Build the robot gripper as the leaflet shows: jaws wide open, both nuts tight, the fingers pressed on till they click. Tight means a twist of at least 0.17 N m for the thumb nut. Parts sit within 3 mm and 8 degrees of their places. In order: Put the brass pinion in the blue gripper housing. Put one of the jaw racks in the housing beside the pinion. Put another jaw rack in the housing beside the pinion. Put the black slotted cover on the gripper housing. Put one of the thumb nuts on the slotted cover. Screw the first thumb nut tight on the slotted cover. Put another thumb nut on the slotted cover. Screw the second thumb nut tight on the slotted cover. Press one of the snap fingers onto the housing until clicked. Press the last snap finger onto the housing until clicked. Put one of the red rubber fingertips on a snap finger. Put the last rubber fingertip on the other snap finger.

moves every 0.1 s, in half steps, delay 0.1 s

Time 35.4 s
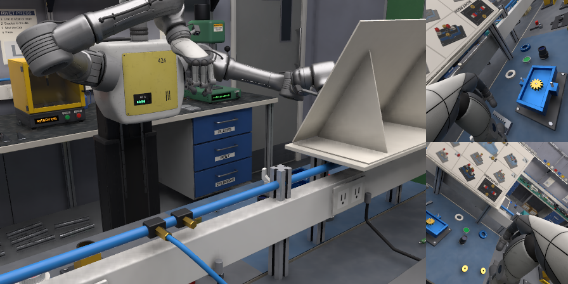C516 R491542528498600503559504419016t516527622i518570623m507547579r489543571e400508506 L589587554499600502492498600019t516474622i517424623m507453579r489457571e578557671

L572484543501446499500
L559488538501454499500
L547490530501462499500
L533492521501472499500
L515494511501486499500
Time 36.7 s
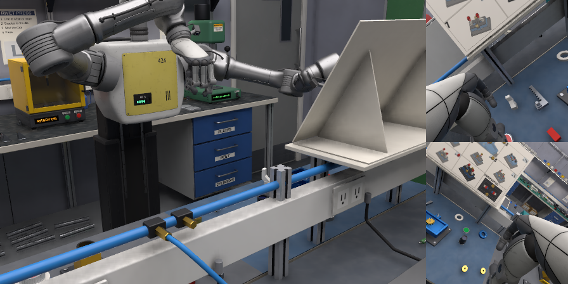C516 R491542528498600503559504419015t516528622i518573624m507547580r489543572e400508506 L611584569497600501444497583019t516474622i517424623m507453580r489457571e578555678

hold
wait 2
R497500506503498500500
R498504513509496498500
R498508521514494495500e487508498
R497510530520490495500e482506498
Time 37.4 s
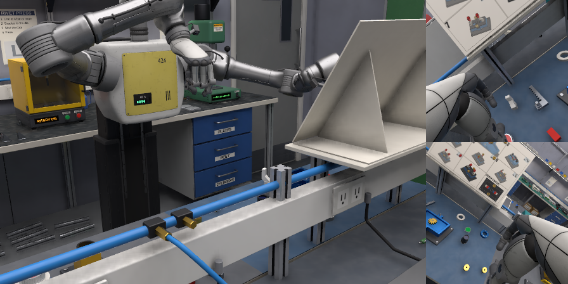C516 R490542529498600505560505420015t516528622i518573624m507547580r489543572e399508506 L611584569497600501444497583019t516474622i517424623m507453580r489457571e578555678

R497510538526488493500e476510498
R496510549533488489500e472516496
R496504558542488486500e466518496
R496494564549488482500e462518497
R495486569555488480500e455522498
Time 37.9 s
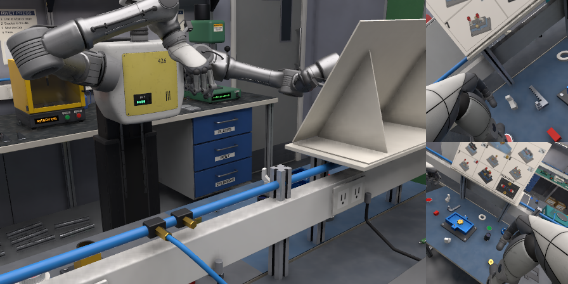C516 R491544541504595530568519429015t516528622i518573624m507547580r489543572e393510505 L611583569497600501444497583019t516474622i517424623m507453580r489457571e578555678

R497470571562492476500e450522499
R498452566569498472500e448526502
R500428557575504469500e443524503
R504412537581512467500e439526504
R507392510587522464500e437524508
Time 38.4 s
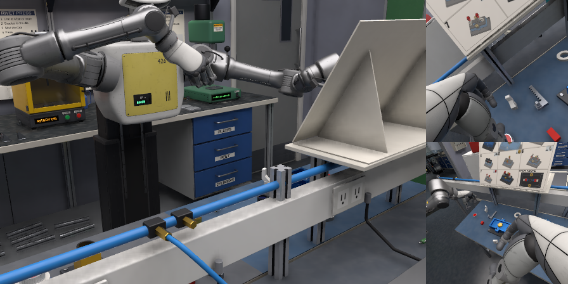C516 R492534561519564575577538449015t516528622i518573624m507547580r489543572e381514505 L611584569497600501444497583019t516474622i517424623m507453580r489457571e578555678

R511384476592532465500e436526510
R513382437596542466500e439528513
R512390394603552471500e440528514
R508412355611562477500e443532514
R499448324620568486500e451532515
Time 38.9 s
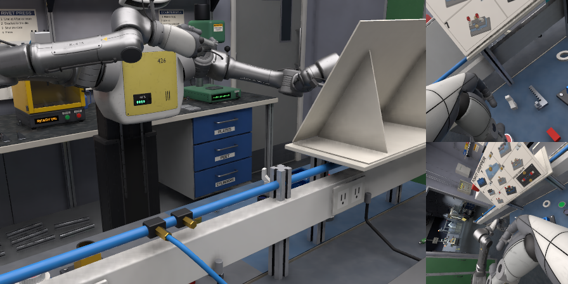C516 R497501552553486584576552461015t516528622i518573624m507547580r489543572e365518508 L611584569497600501444497583019t516474622i517424623m507453580r489457571e578555678

R487498308629568496500e456534514
R475548306643564505500e460528515
R461590327655558510500e463524515
R451614363662550509500e464512517
R446616411663542503500e467500517
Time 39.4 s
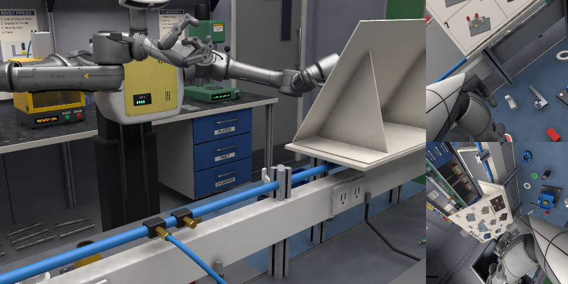C516 R495502500578439489562578503015t516528622i518573624m507547580r489543572e352524513 L611584568497600502444497583019t516474622i517424623m507453580r489457571e578555678

R447604451654534497500e470494517
R454582482642528492500e474486516
R457570501632526490500e474482516
R461558517625526489500e477480516
R462548524618528490500e477478516 L499498501
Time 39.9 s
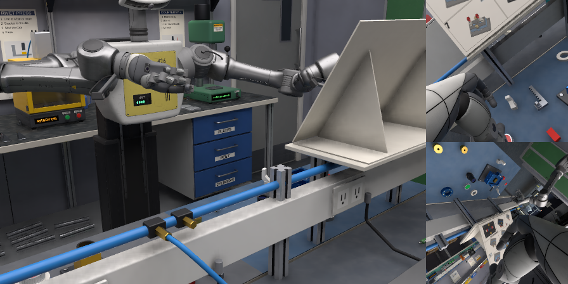C516 R482530485564506424573525563015t516528622i518573624m507547580r489543572e343522518 L611583568498600501444497583019t516474622i517424623m507453580r489457571e578555678

R462544529614530491500e478480517
R458540528609532492500
R451540523605536496500
R438540516599542502500
R418548505592552508500
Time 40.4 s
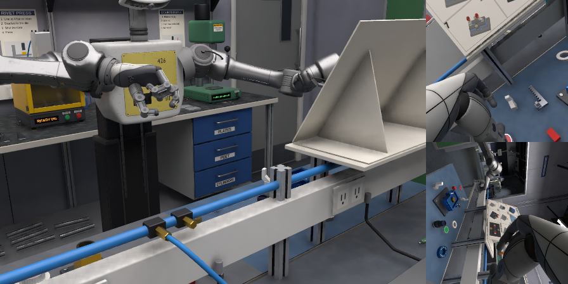C516 R471544492548572450588465533015t516528622i518573624m507547580r489543572e335517523 L611584568497600501444497583019t516474622i517424623m507453580r489457571e578555678

R393556492581558518500
R380556485564558526500
R379550483545550529500
R386540485530540530500
R399532490521532529500
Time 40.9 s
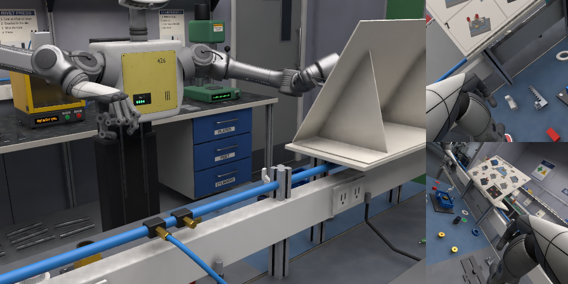C516 R443560491520597490591478466015t516528622i518573624m507547580r489543572e325504536 L611583568498600501444497583019t516474622i517424623m507453580r489457571e578555678

R415522493514526528500
R432516497509520522500
R450510499506514516500
R469506501504508510500
R484500501501502507500
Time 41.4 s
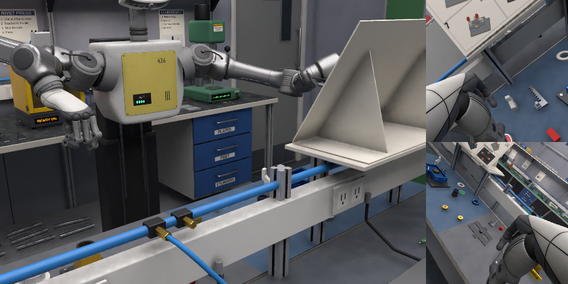C516 R422566489500600502583501445015t516528622i518573624m507547580r489543572e321497545 L611583568498600501444497583019t516474622i517424623m507453580r489457571e578555678

hold
hold
R500498503500500500500
hold
R509504498500508500500
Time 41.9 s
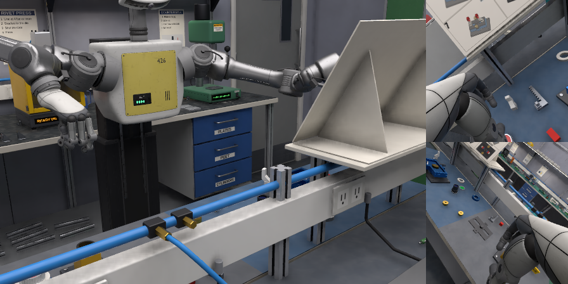C516 R420567489497600502583504444015t516528622i518573624m507547580r489543572e321496545 L611583568498600501444497583019t516474622i517424623m507453580r489457571e578555678

R525514488500518500500
R546524477500532500500
R564532466500544500500
R578538461497554500500
R584540461497556500500
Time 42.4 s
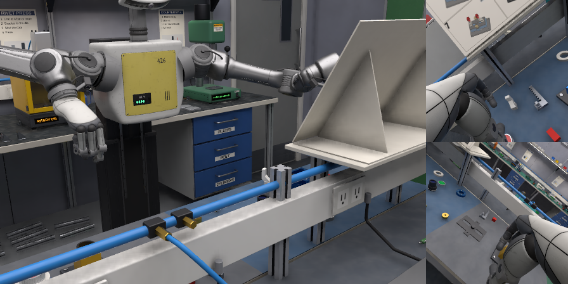C516 R430572483498600504566505425015t516528622i518573624m507547580r489543572e326507535 L611583568498600502444497583019t516474622i517424623m507453580r489457571e578555678

R584540461497558500500
R584542461497558500500
R585542460497558500500e629588428
R584540458499558501500
R582538460497558503500
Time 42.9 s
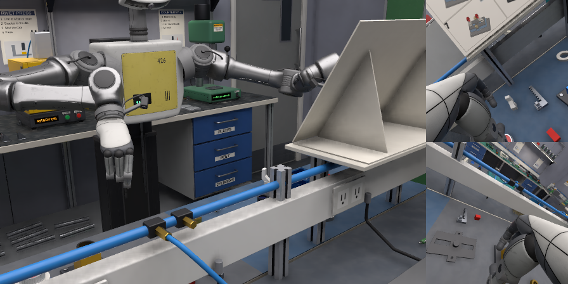C516 R451583472500600505520505402015t516528622i518573624m507547580r489543572e351533513 L611583568498600502444497583019t516474622i517424623m507453580r489457571e578555678

R584540461497556503500
R584540461496556501500
R584542461497558500500
R581542461499558501500e651534500
R580538463499556501500e652522510
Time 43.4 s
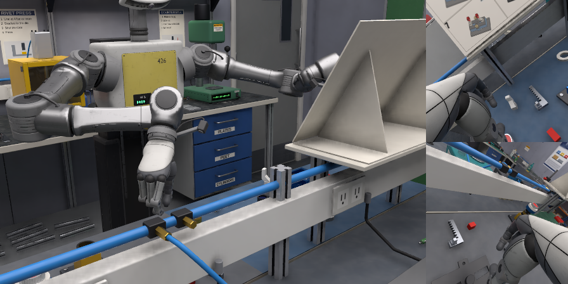C516 R472594461502600505470505405015t516528622i518573624m507547580r489543572e387548505 L611584568498600502444497583019t516474622i517424623m507453580r489457571e578555678

R572534464496552501500
R564530469496544501500
R551524475497536500500
R536518480497528500500
R520510490497518500500
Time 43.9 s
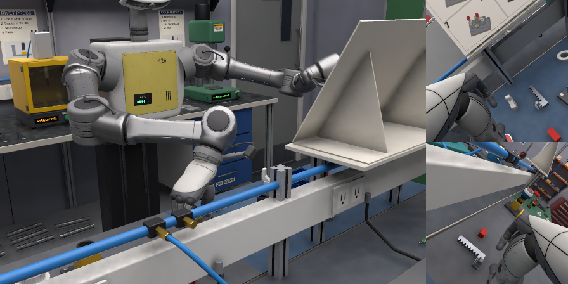C516 R488603453502600504435504424015t516528622i518573624m507547580r489543572e420551511 L611584568498600501444497583019t516474622i517424623m507453580r489457571e578555678

R507502496
hold
hold
R496502501
R494514500
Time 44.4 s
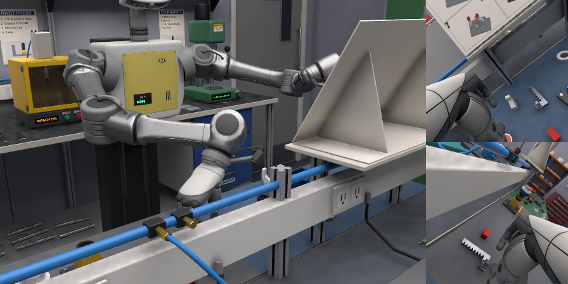C516 R490603452502600502431503428015t516528622i517573624m507547580r489543572e428551513 L611583569498600501444497583019t516474622i517424623m507453580r489457571e578555678

R493528498499502499500
R493538498
R496538501
R496530501
R497520503
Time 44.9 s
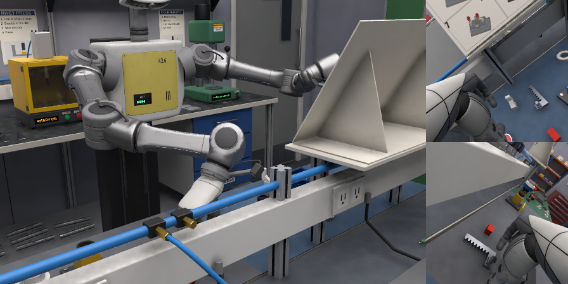C516 R490612451503600502430503429015t516528622i518573624m507547580r489543572e428555514 L611584569497600501444497583019t516474622i517424623m507453580r489457571e578555678

R497510503
hold
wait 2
R499498501t501503500i501496500
R500500503t501505500i501495500
Ri501495500
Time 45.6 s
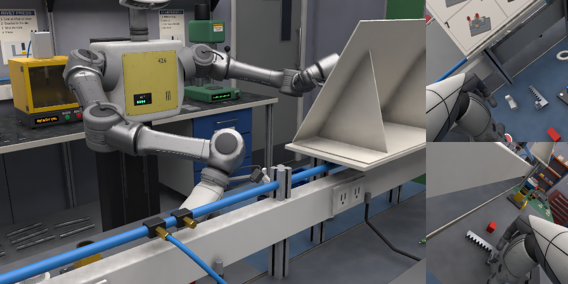C516 R490614451503600502430503429015t516529622i518572624m507547580r489543572e428557515 L611584569497600501444497583019t516474622i517424623m507453580r489457571e578555678

Rt501505500i500495500
Rt501505500i500495500
Rt501505500i500495500
Rt501505500i501495500
Rt501505500i501495500
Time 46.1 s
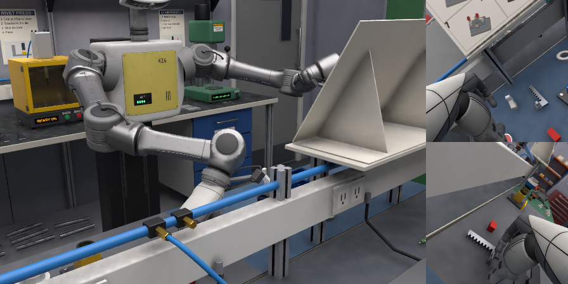C516 R490614452503600502430503429003t517537622i519565624m507547580r489543572e428557515 L611584569497600501444497583019t516474622i517424623m507453580r489457571e578555678

Rt501505500i501494500
Rt500504499i500495498r500500499
Rt501513495i502487492m500500497r500500497
Rt502521489i504479485
R497496503t503524488i505477485m500500496r500500497
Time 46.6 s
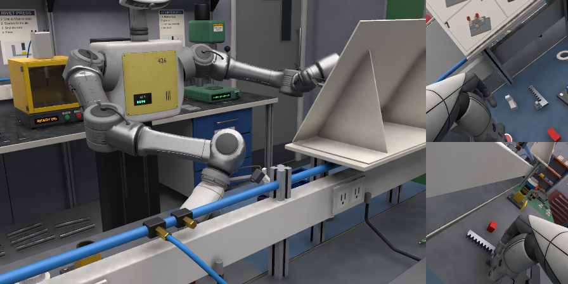C516 R490614451503600502430503429000t518540622i519561624m507547579r489543570e428557515 L611584569497600501444497583019t516474622i517424623m507453580r489457571e578555678

R497490503t503525488m500500497r500500497
R496484501t502525489m500500497r500500497
R497478500t503524489m500500497r500500497
R497472503t503524488m500500497r500501497e507480496
R497466503t503524488m500500497r500501497
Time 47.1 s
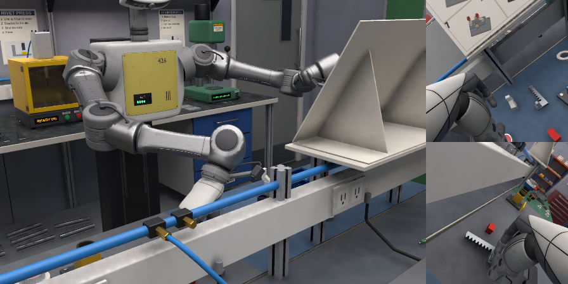C516 R490611451503600502430503429000t518541622i519561624m507547574r489543565e428556515 L611584568497600501444497583019t516474622i517424623m507453580r489457571e578555678

R496464501t503524488m500500497r500501497
R496466501t503524488m500500497r500501497
R499470501t503524488m500500497
R499476501t503524488m500501498r500501498
Rt503524488m500501498r500502499
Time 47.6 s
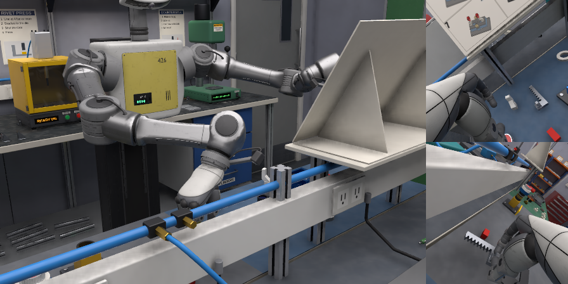C516 R490603452503600502430503429000t518541622i519561624m507547569r489545561e427552513 L611584569497600501444497583019t516474622i517424623m507453580r489457571e578555678

R496494501t503524488
Rt503524488m500501499
Rt503524488
R496494504t503524488
R499476514500496500500t503524488
R503454527500492500500t503524488
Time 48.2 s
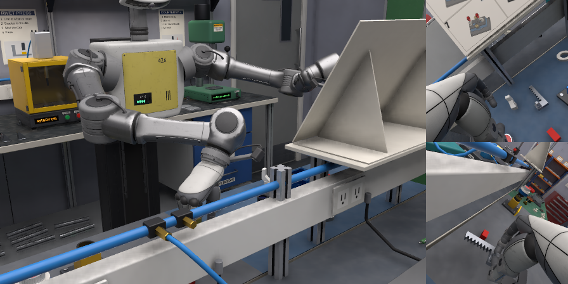C516 R490602452503600502430503428000t518541622i519561624m507549567r489547560e427551513 L611584568497600501444497583019t516474622i517424623m507453580r489457571e578555678

R510444553499482499500t503524488
R518446579497474497500t503524488e467478484
R524456597499468496500t503524488e467458482
R528466605500464497500t503524488e475438482
R533476608500462497500t503524488e488430487
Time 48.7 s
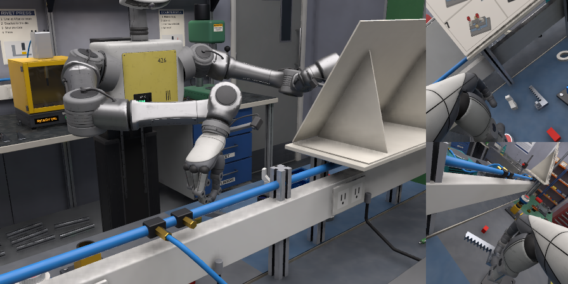C516 R495590469505600500446503416000t518541622i519561624m507549567r489547560e419546509 L611583569497600501444497583019t516474622i517424623m507453580r489457571e578555678

R539484608502460496500t503524488e499428493
R545488605503458494500t503524488e511440498
R546492604503458494500t503524488e521468502
R551498600502458496500t503524488e528494507
R558496596502456496500t503524488e535500511
